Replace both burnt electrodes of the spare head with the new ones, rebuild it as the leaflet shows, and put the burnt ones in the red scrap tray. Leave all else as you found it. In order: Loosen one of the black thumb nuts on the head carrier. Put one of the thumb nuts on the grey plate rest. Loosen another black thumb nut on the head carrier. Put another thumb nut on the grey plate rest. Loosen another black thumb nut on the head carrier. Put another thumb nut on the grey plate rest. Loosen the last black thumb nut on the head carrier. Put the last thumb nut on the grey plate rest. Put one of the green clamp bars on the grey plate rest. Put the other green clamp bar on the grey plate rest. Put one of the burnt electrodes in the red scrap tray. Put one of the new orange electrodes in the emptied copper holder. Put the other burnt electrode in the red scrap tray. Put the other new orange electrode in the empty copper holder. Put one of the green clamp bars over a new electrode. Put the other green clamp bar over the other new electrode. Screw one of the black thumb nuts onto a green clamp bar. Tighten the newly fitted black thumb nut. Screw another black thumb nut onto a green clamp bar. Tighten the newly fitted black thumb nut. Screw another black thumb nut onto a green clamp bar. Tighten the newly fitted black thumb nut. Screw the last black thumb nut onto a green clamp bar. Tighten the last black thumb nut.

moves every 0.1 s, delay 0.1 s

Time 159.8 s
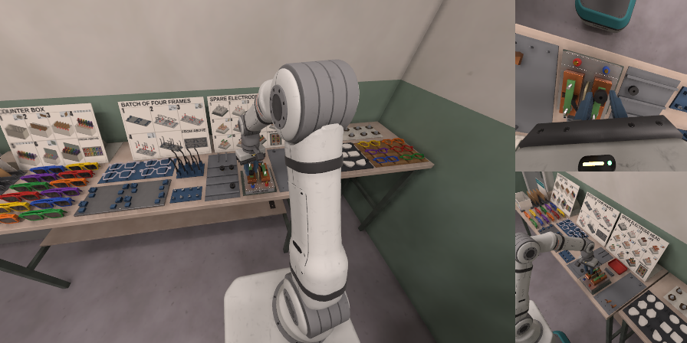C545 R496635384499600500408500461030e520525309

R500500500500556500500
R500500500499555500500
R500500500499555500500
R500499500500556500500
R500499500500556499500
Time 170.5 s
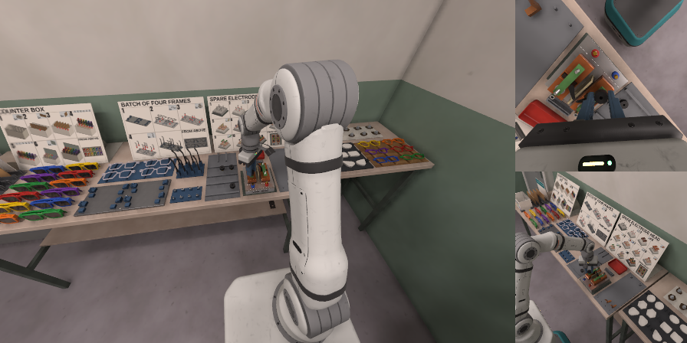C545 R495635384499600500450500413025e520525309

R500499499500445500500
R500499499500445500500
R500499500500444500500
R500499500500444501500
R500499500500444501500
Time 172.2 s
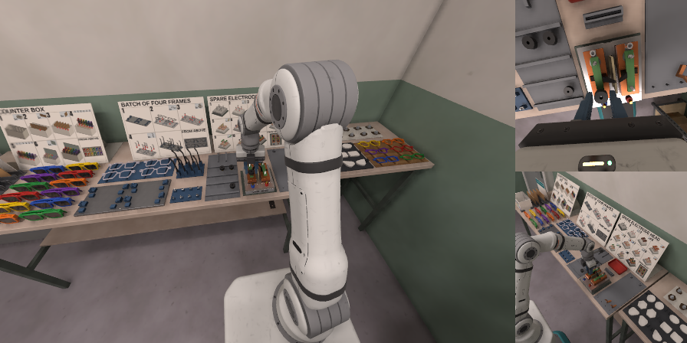C545 R495635383500600499600500505031e520526309

R500500500500555500500
R500500500500556500500
R500500500500556500500
R500500500500555500500
R500500500500555499500
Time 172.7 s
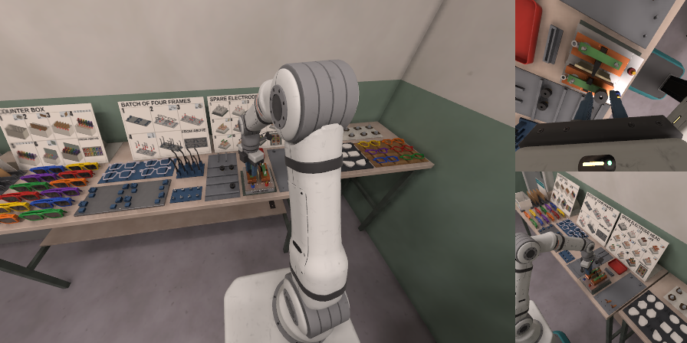C545 R495635383499600499555500416031e520526309

R500500500500556499500
R500499499500556500500
R500499499500555500500
R500499500500555500500
R500500500500556500500
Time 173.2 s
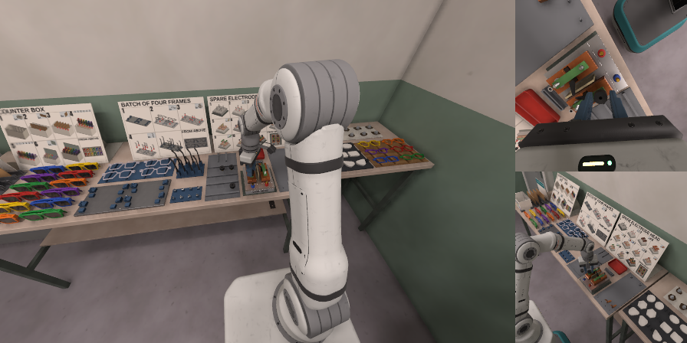C545 R495635384500600500457500410031e520525309

R500500500500556500500
R500500500500555500500
R500500500499555500500
R500500500499556500500
R500500500500556500500
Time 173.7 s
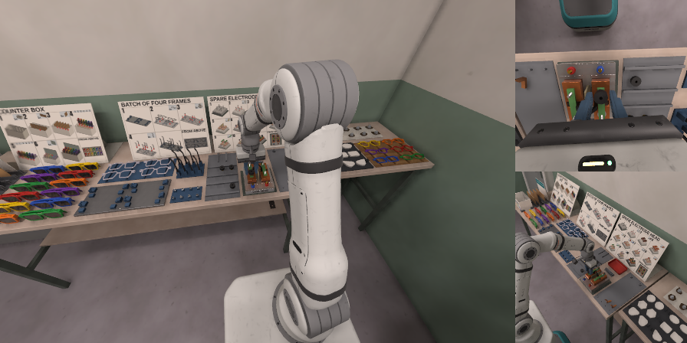C545 R496635384500600500402500480031e520525309

R500500500500555500500
R500500500500555500500
R500500500500556500500
R500500499500556500500
R500500500500556500500
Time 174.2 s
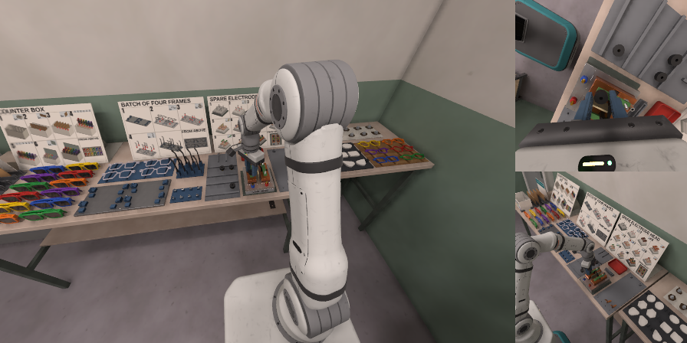C545 R496635383500600500441500581031e520526309

R500500500500555499500
R500500500500555499500
R500500500500556500500
R500499500500556500500
R500500500500555500500
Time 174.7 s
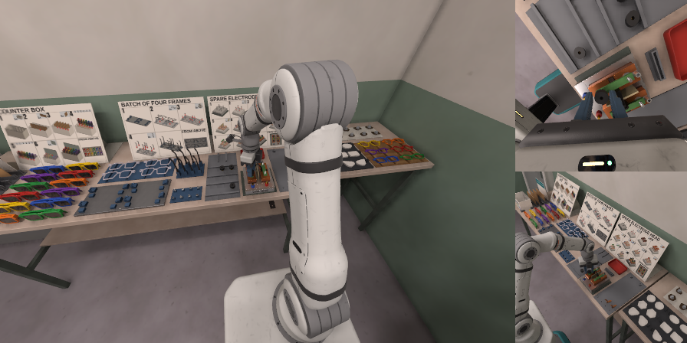C545 R496635383500600499539501592031e520526309

R500500500500551500490
R501500500500533500500
hold
R500500500500502500500
R500500500500496500500
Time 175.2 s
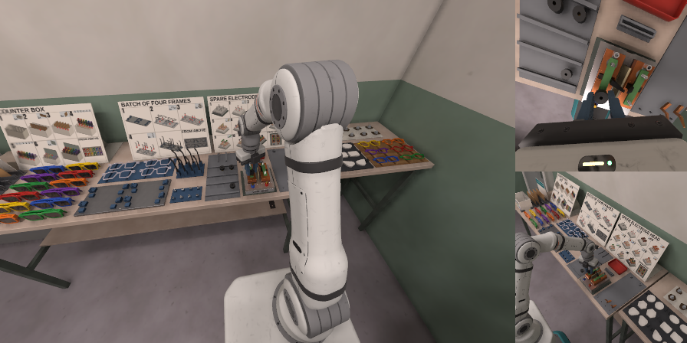C545 R496635383500600499584501555025e520526309

R500499500500477500495
R500499500500456500500
R500499499500447500500
R500499499500445500500
R500499499500444500500
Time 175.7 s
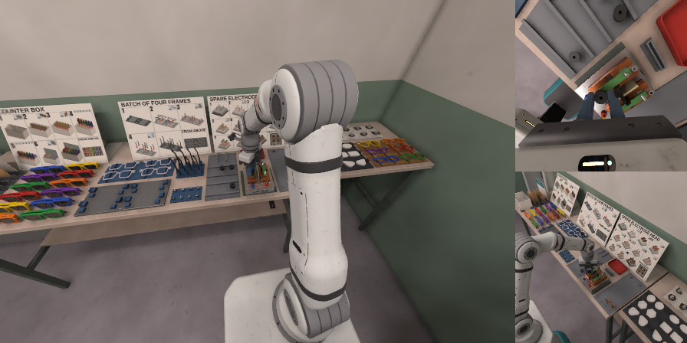C545 R496635383500600499536501593025e520526309

R500499499500444501500
R500499499500445501500
R500499499500445500500
R500499499500444500500
R500499499500444500500
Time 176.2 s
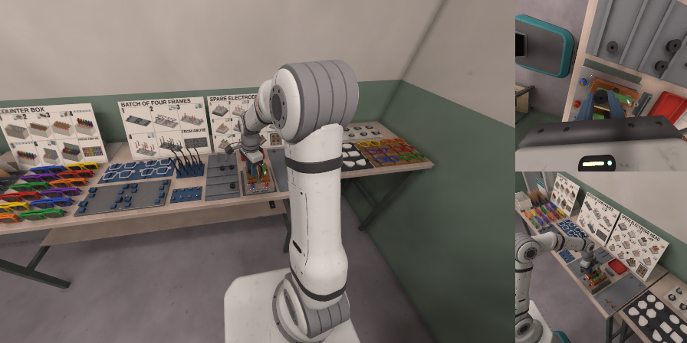C545 R496635383500600500438500579025e520526309

R500499499500444500500
R500499499500444500500
R500499499500445501500
R500499499500445501500
R500499499500444500500
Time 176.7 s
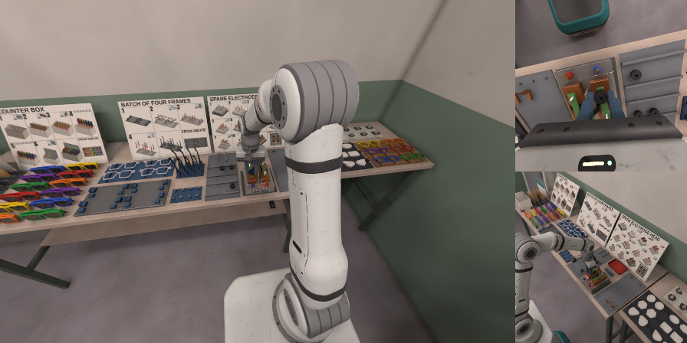C545 R496635384500600500401500488025e520525309

R500499499500444500500
R500499499500445500500
R500499499500445500500
R500499499500444500500
R500499499500444500500
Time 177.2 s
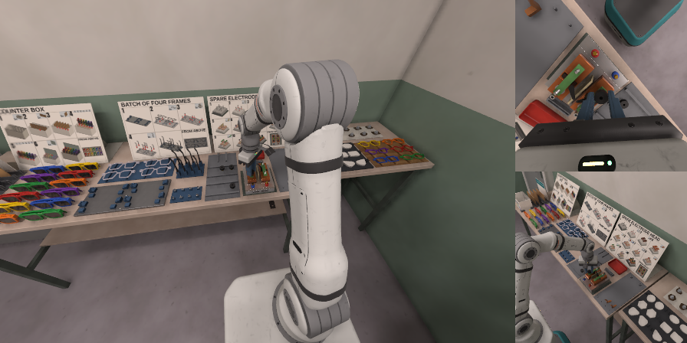C545 R495635384499600500459500409025e520525309

R500499499500444500500
R500499499500444500500
R500499499500445500500
R500499499500445500500
R500499500500444500500
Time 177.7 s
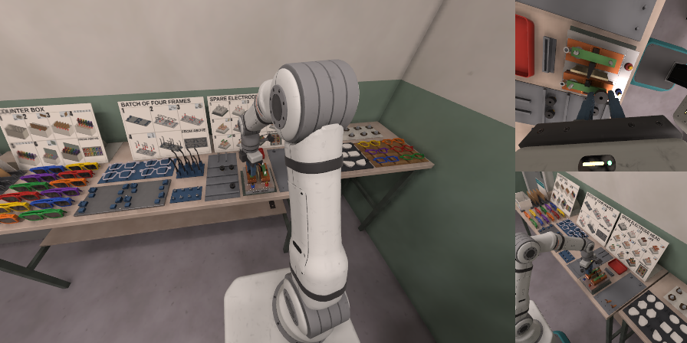C545 R495635383500600500557500418025e520525309

R500499500500444500500
R500499500500444501500
R500499499500448501515
R500499499500468500506
R500500500500488500500
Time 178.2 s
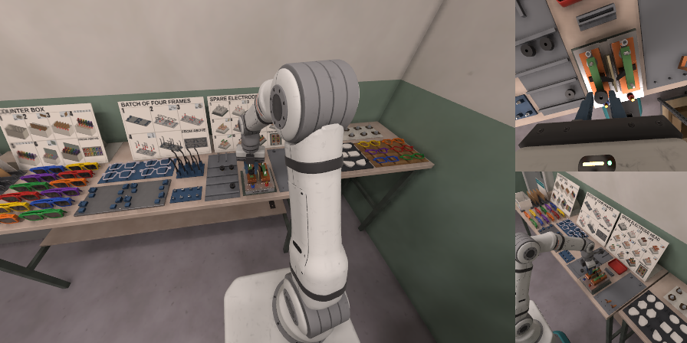C545 R495635383500600499600500501033e520525309

hold
R500500500
hold
hold
hold
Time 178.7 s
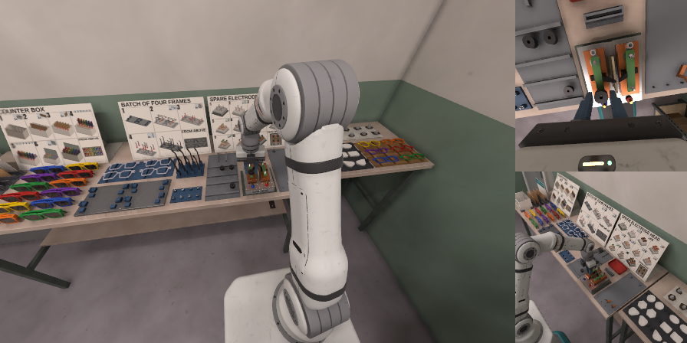C545 R495635383500600499600500505031e520525309

R500500500500523500500
R500500500500545500500
R501500500500554500500
R501500500500555500500
R500499500500555499500
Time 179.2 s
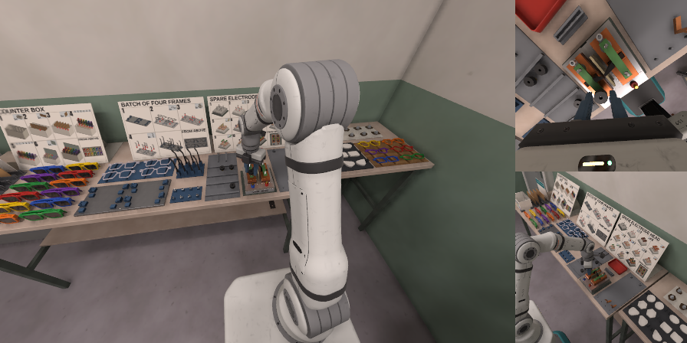C545 R495635383499600499584500446031e520525309

R500500500499555499500
R500500500500555500500
R500500500500555500500
R500500499500555500500
R500500500500555500500
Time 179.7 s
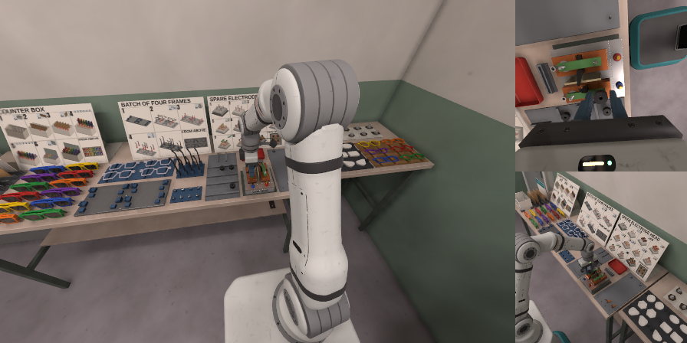C545 R495635384499600500498500400031e520525309

R500500500500555500500
R500499500500555500500
R500500500500555500500
R500500500500555500500
R500500500499555500500
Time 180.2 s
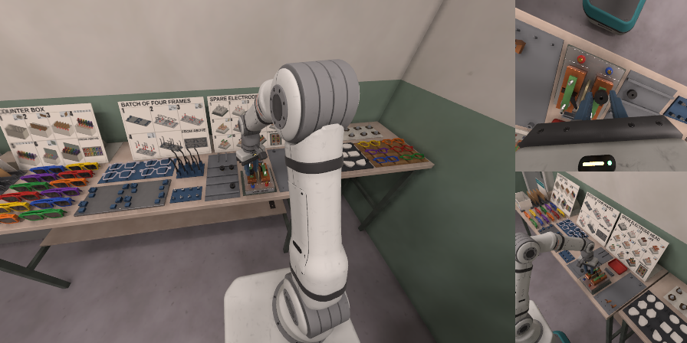C545 R496635384500600500419500441031e520525309

R500500500499555500500
R500500500500555500500
R500499499500551500487
R500499499500532500500
R500500500500512500500
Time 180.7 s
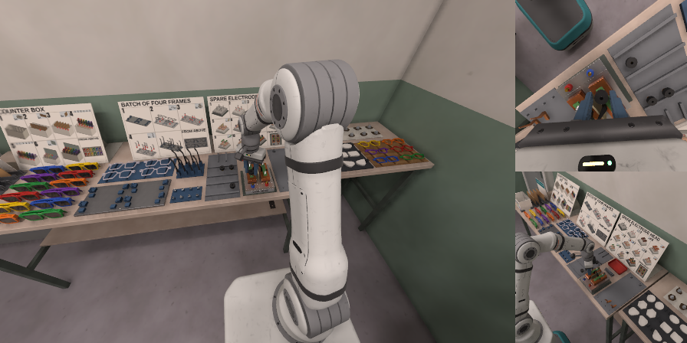C545 R496635384500600500409500541031e520525309

hold
hold
hold
R501500500500496500500
R501500500500477500500
R500500500500457500500
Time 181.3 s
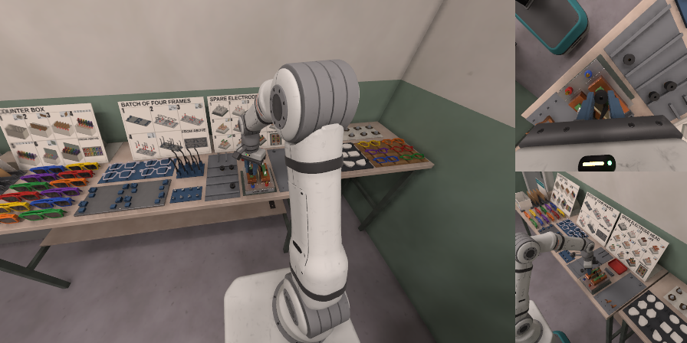C545 R496635384500600500411500545025e520525309

R500500500500447500500
R500500500500445500500
R500500500500445500500
R500500500500445500500
R500500500500445500500
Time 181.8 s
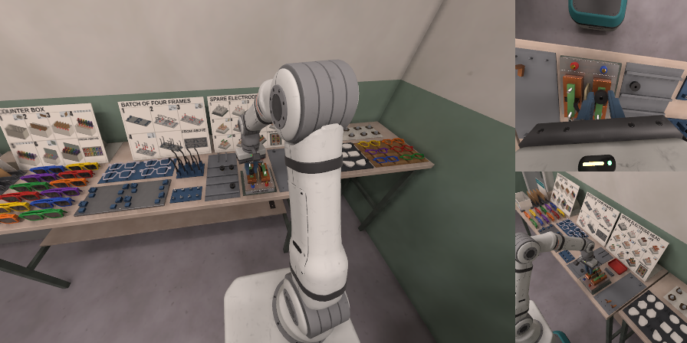C545 R496635384500600500410500456025e520526309

R500500500500445501500
R499500500500445501500
R499500500500445500500
R499500500500445500500
R499500499500445501500
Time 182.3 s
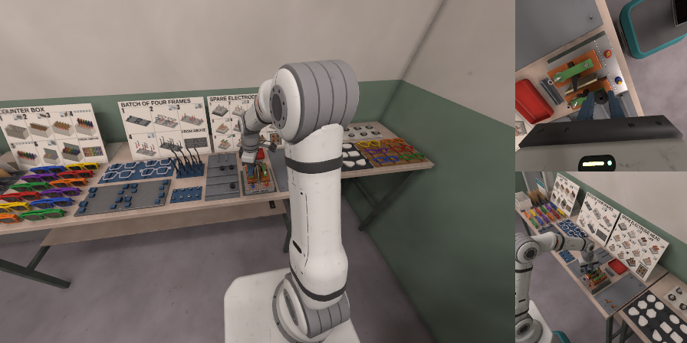C545 R495635384499600500481500402025e520526309

R499499499500445501500
R499499499500445500500
R500498499500445500500
R500497499500445501500
R500497499500445501500
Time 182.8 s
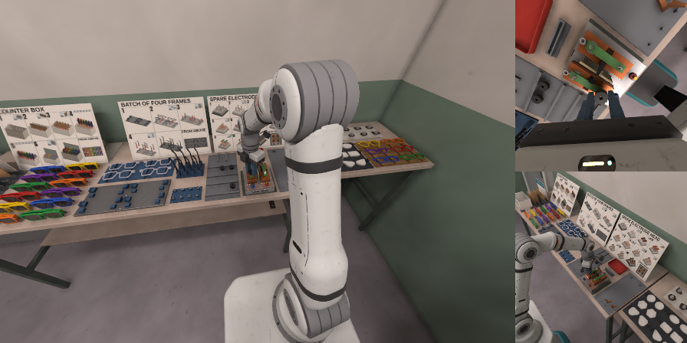C545 R495635383500600499580500440025e520525309

R500498499500449500500
R500498499500467500500
hold
hold
hold
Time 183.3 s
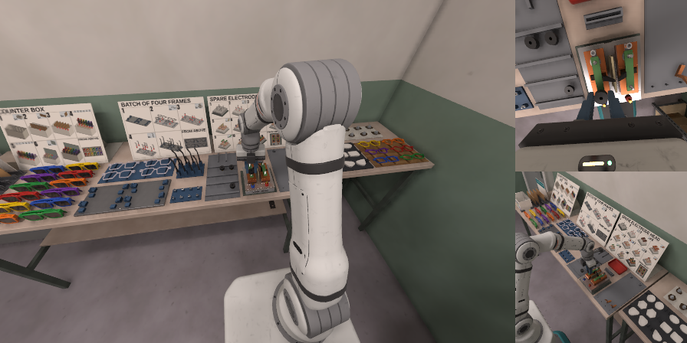C545 R495634383500600500600501505025e520525308

R500496499
R499491499500503500500
R495486498500516500500
R488485498500531500500
R479487497499543499500
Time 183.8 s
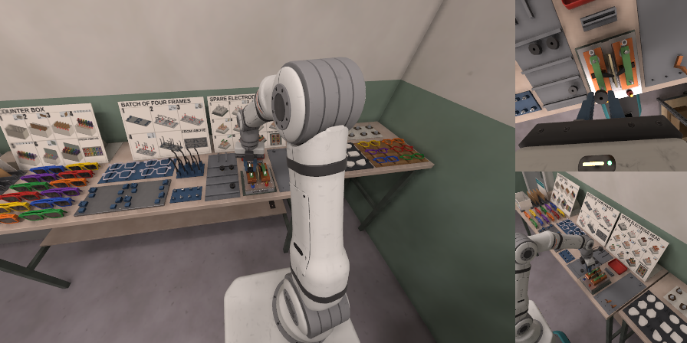C545 R494629382499600499599501489025e520524307

R472490495499549500500
R466494493500552500500
R463498492500553500500
R464503493500553500500
R468507494500552500500
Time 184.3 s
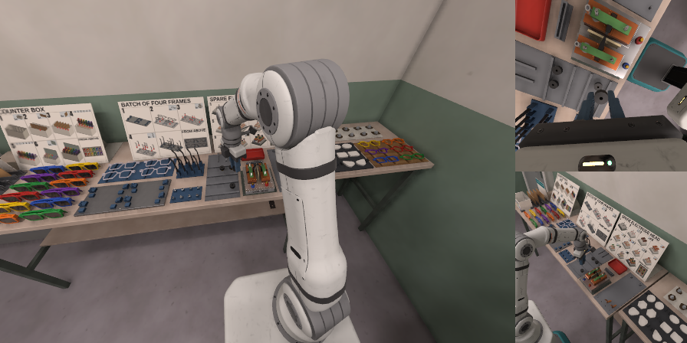C545 R477626380500600499552500414025e515525305

R473512494500552500500
R477517495500553500500
R481522497500553500500
R485525498500553501500
R489529498500553501500
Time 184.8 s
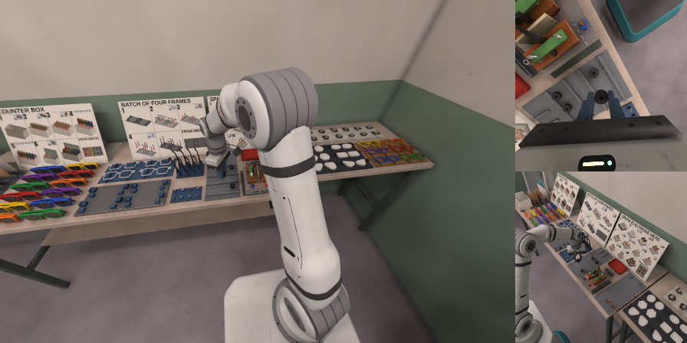C545 R464635378500600500459500409025e508528309

R493531498500551500500
R496529499500545500500
R498525500500536500500
R500519500500521500500
R500514500
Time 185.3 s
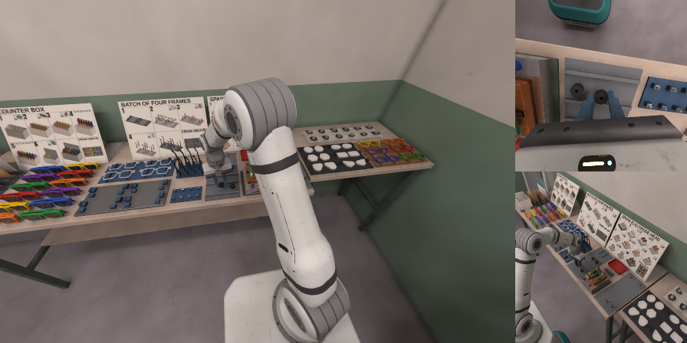C545 R462650378500600500406500466025e502533315

R501507500
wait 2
R500500500500500500500
R500500500500500500514
R500500500500500500510
hold
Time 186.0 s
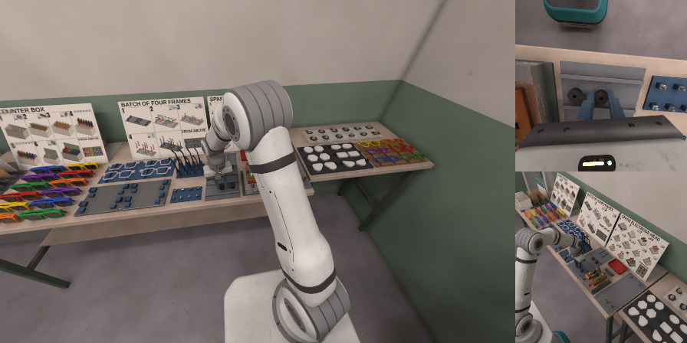C545 R462652378500600500405500469025e501534317

hold
hold
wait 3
R500492500
R500482500500501500490
R503467501500502500500
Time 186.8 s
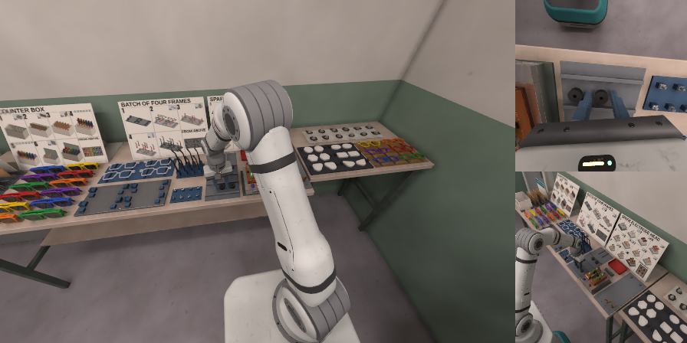C545 R462652378500600500405500468035e502534316

R508456502500503500500
R517452503500504500500
R527455505500505500500
R540469508500505500500
R550483511500504500500
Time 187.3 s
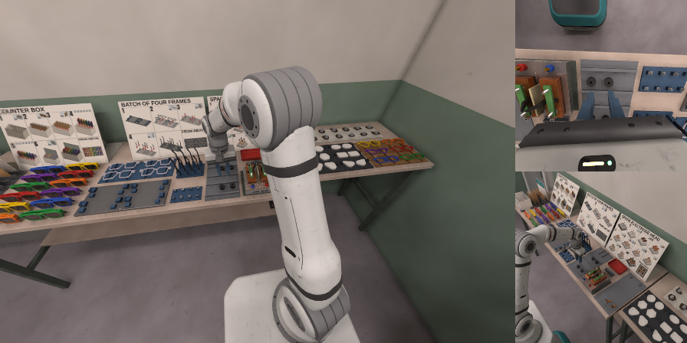C545 R467632379500600500404500473025e510527308

R556494512499504500500
R557499512500504499500
R557502512500504499500
R553504511500504499500
R542508509500503499500
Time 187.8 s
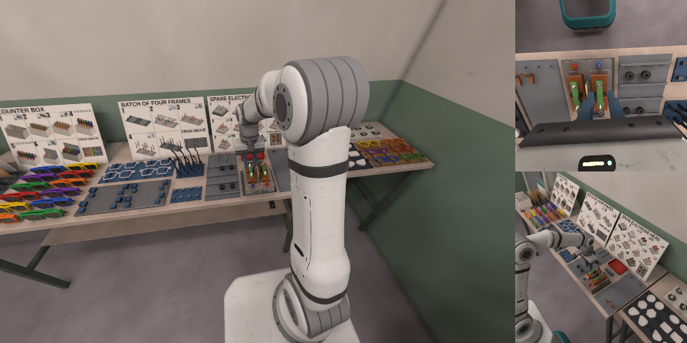C545 R498626385499600500402499482025e522524306

R528512506500502499500
R513520503
R504526501500501500500
R500526500
R500521500501500500485
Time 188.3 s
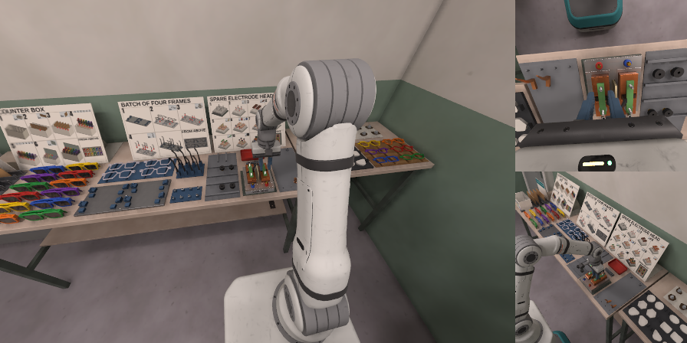C545 R511634388500600500401500486025e525526310

R500511500
R499504500
hold
hold
hold
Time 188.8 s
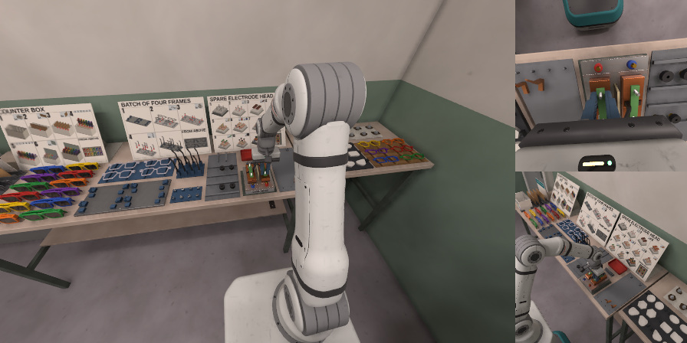C545 R511640388500600500401500486014e525527313

R500500500500500500495
hold
hold
R500496499
R500492500
R500485500
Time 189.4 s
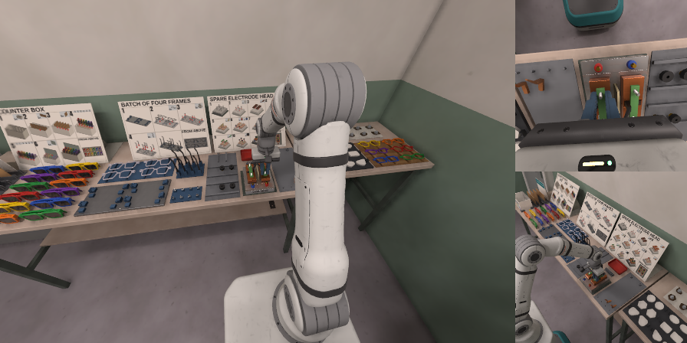C545 R511640388500600500401500486014e525527312

R499479500
R492475501
R482475501
R468482502
R456489503
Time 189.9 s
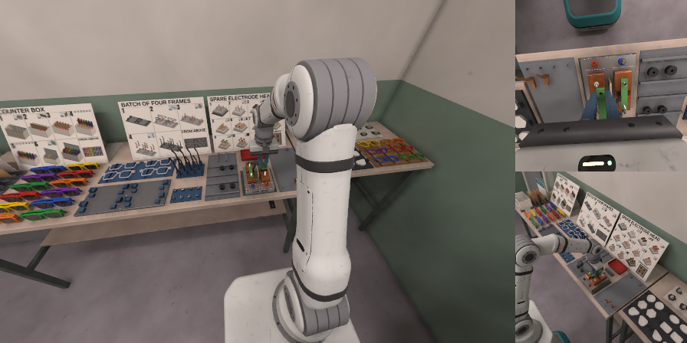C545 R507629388500600501401500486014e524525308

R448496505
R446503505
R451515504
R459527503
R471539502
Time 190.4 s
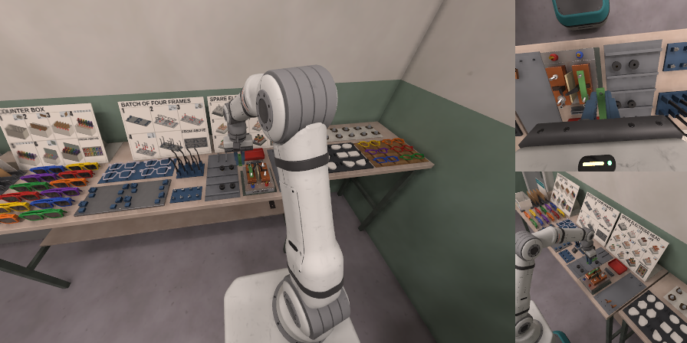C545 R482629391500600500401500486014e514529313

R481545501
R491541500
R497532500
R500523500
R500515500500500500500
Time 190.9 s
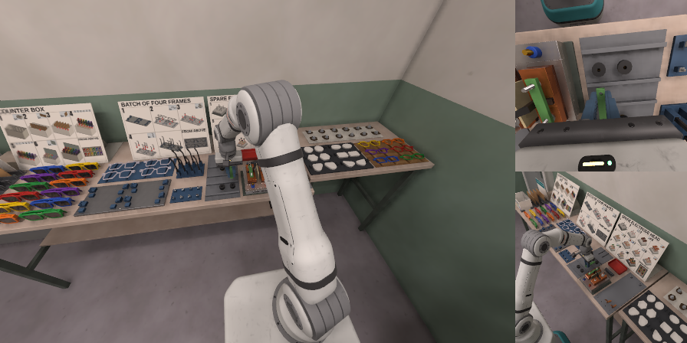C545 R472649391500600500401500486014e506536322

R500507500
hold
hold
R500500500500500500514
R500500500500500500511
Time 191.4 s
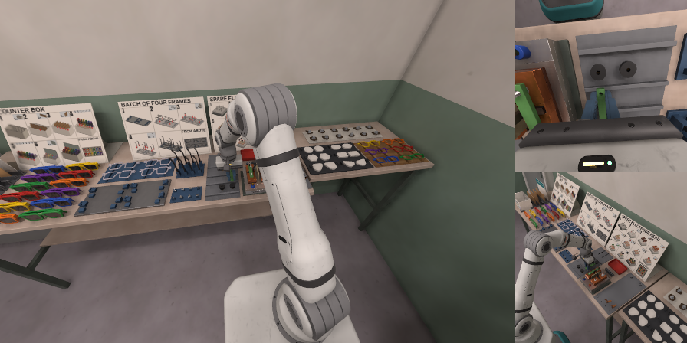C545 R472653391500600500401500486014e505538324

hold
hold
hold
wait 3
R501491500
R501480500500500500503
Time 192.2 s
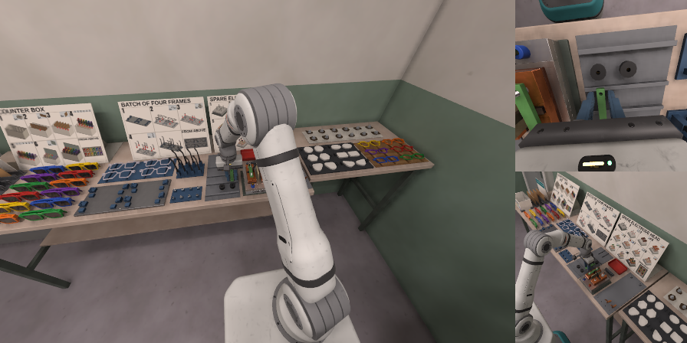C545 R472653391500600500401500486025e505538324

R503464499
R506453498
R515449496500500500496
R525454494
R537471491
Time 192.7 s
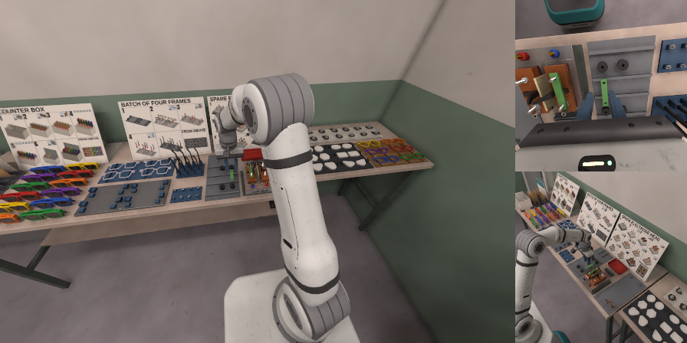C545 R475634391500600501401500486028e511531316

R544489490
R540503491
R529511493
R515521496
R505527499
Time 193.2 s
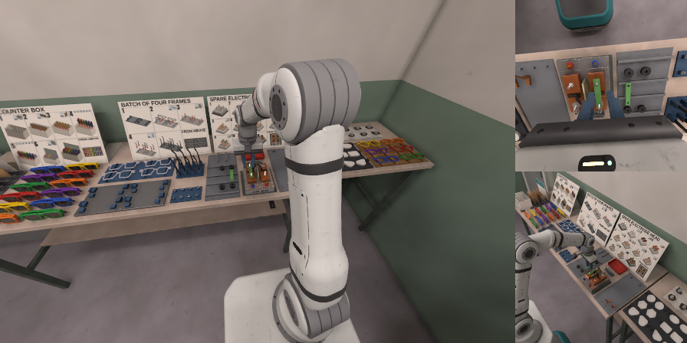C545 R494628386499600500401499486024e520525308

R500527500
R500520500
R500511499
hold
R500500500
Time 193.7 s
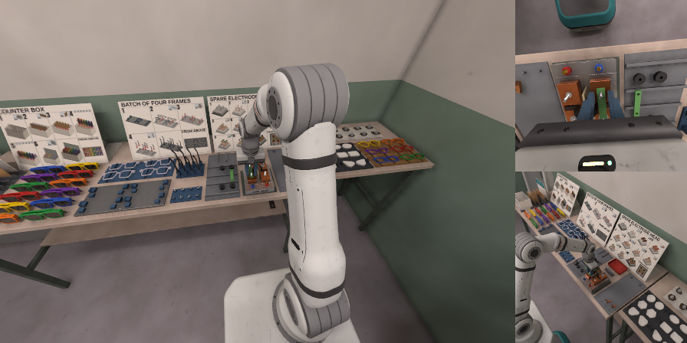C545 R496640386500600500401500486024e519527312

R500500500500500500486
hold
hold
hold
hold
hold
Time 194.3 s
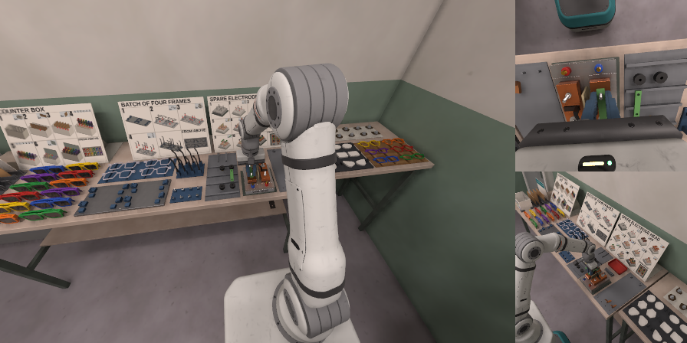C545 R496640386500600500401500486014e519527312

R500499500500500500495
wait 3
R500496500
R500491500
R500484500
R498480500
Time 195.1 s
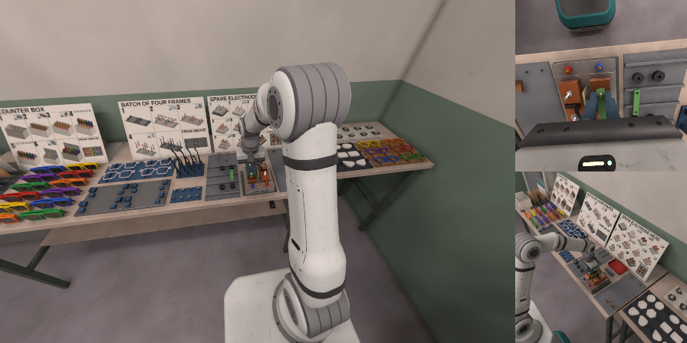C545 R496637386500600500401500486014e519527312

R490480501
R478483503
R461488504
R449495505
R445505505
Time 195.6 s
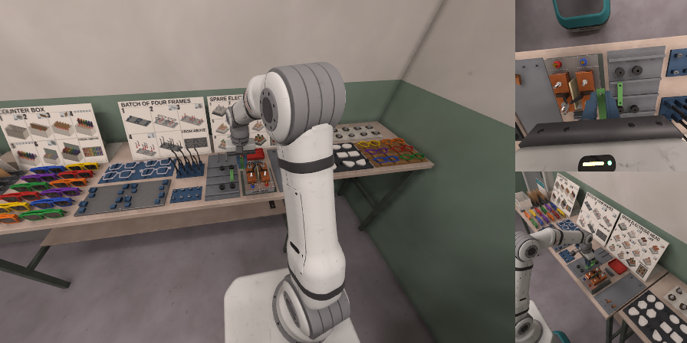C545 R486629387500600500401500486014e516526310

R448515505
R458530505
R470543504
R484544502
R493536500
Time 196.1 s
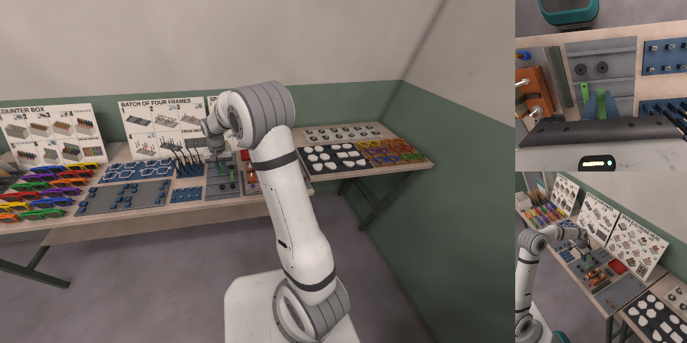C545 R462640390500600500401500486014e503535319

R499525499
R500516500
R501508500
hold
hold
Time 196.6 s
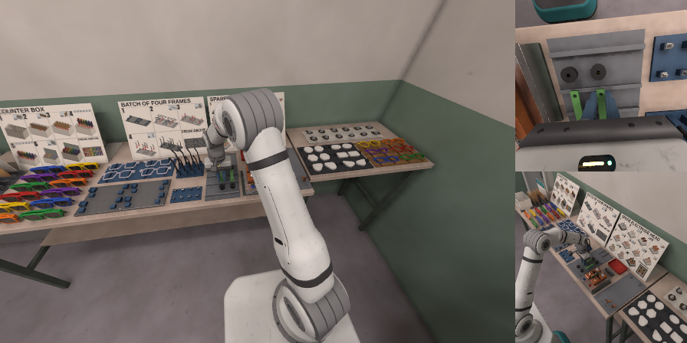C545 R461653390500600500401500486014e499540324

hold
R500499500500500500514
R500499500500500500511
hold
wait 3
R500492500
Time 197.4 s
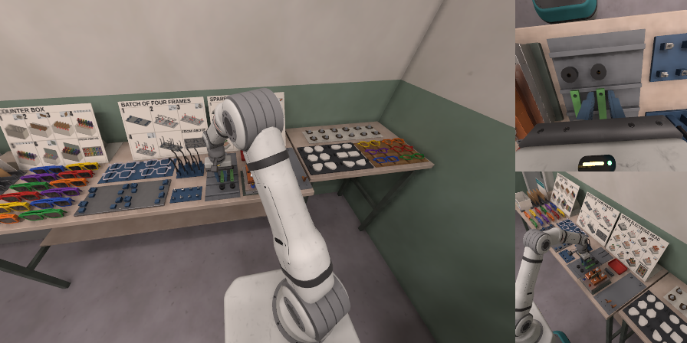C545 R461653390500600500401500486025e499540324

R500482500500502500494
R502470500500513500500
R505462500500526500500
R514455501500541500504
R524453502500551500500
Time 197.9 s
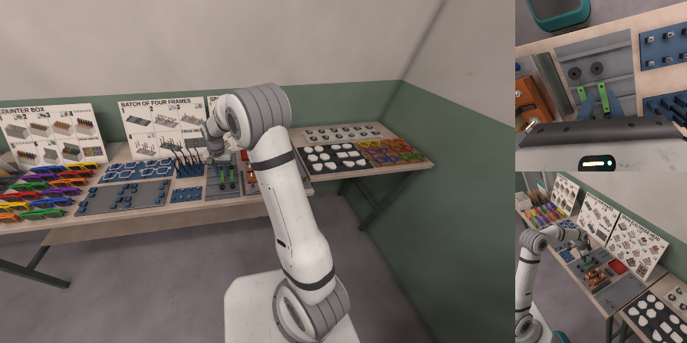C545 R462642390500600500400500505025e503536320

R539463503499554500500
R551478503499553500500
R558493504500550499500
R557501503500545499500
R545506503500537499500
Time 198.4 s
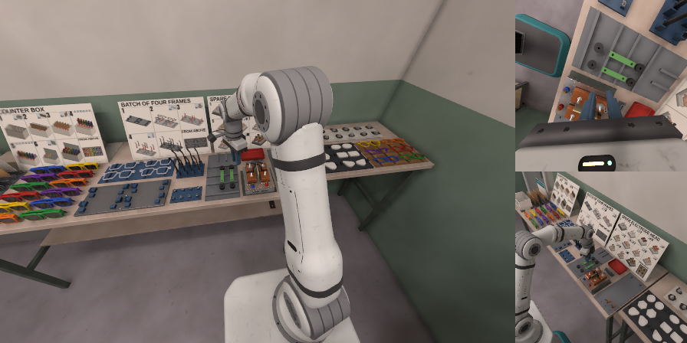C545 R480626390500600500439500579019e515528312

R531510502500528500500
R515519501500515500500
R505526500500505499500
R500527501
R499522500500500500487
